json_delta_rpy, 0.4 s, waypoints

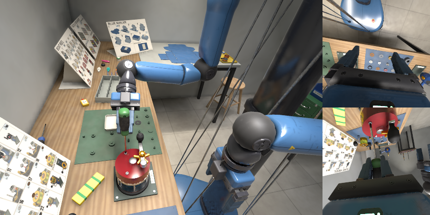R 402 -13 231, 9 84 -53, -99 11 0, 26. L 159 202 192, 0 0 -100, 0 100 0, 94. Base. Camera 407 399 645, -22 -76 -61, -97 21 9

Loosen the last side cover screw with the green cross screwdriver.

{"right": {"position": {"x": 3.0, "y": 1.3, "z": -1.7}, "rotation": {"roll": 0.0, "pitch": 0.1, "yaw": 22.5}, "grip": 0.00}, "left": {"position": {"x": 0.5, "y": 0.1, "z": 0.0}}}
